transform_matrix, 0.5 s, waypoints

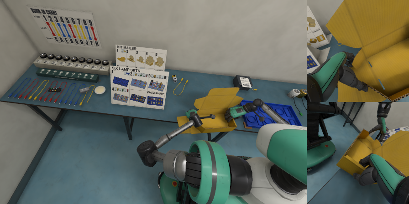R 485 -159 835, 1 0 -100, -23 97 0, 3, tips 17 39 123, 22 57 125, 5 58 124, -13 58 121, -28 57 109. L 445 112 844, 4 -26 -96, -98 -20 2, 81, tips 15 5 125, 21 -92 125, 4 -89 125, -12 -85 121, -26 -83 111. Base. Camera -83 385 1746, 58 4 -82, 13 -99 5
right matrix: -0.973 -0.230 0.006 0.485 -0.230 0.973 0.003 -0.159 -0.007 0.002 -1.000 0.835; gripper: 0.003; thumb: 0.017 0.039 0.123; index: 0.022 0.057 0.125; middle: 0.005 0.058 0.124; ring: -0.013 0.058 0.121; little: -0.028 0.057 0.109
left matrix: 0.201 -0.979 0.038 0.445 -0.944 -0.204 -0.261 0.112 0.263 0.017 -0.965 0.844; gripper: 0.081; thumb: 0.015 0.005 0.125; index: 0.021 -0.092 0.125; middle: 0.004 -0.089 0.125; ring: -0.012 -0.085 0.121; little: -0.026 -0.083 0.111
base: 0.000 0.000 0.000

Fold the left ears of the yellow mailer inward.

right matrix: -0.975 -0.224 -0.001 0.484 -0.224 0.975 0.002 -0.158 0.000 0.002 -1.000 0.826; gripper: 0.001; thumb: 0.019 0.067 0.109; index: 0.020 0.041 0.118; middle: 0.005 0.052 0.122; ring: -0.012 0.054 0.120; little: -0.027 0.056 0.110
left matrix: 0.219 -0.975 0.047 0.441 -0.941 -0.224 -0.253 0.103 0.257 0.011 -0.966 0.847; thumb: 0.015 0.006 0.125; index: 0.020 -0.092 0.125; little: -0.026 -0.084 0.111
